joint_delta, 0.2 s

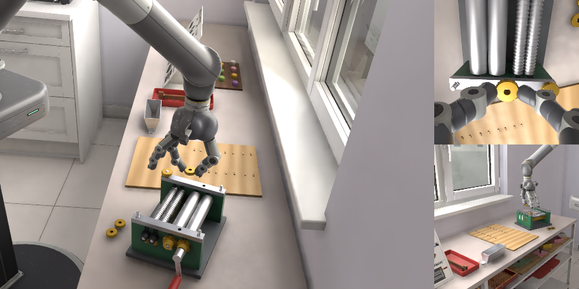R joints 3 39 35 103 -44 56 -157, 554 227 189, -1 0 -100, -99 -15 1, 23, tips 0 -24 175, 30 94 176, 0 22 177, -30 95 176. Torso joints 779. Base. Camera 961 -597 858, -32 78 -54, 89 44 10

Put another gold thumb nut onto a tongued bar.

R471546487416483538483485t500509497m500487495r500500500 B500500500
